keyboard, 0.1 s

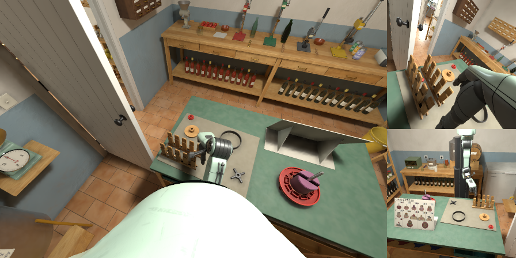R 39 701 380, -9 100 -2, -13 0 99, 75, tips 19 -9 149, 19 119 150, 8 52 89, -13 48 79. Base. Camera 895, 0 80 60, 100 0 0

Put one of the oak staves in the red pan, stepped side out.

> a24 w7 q6
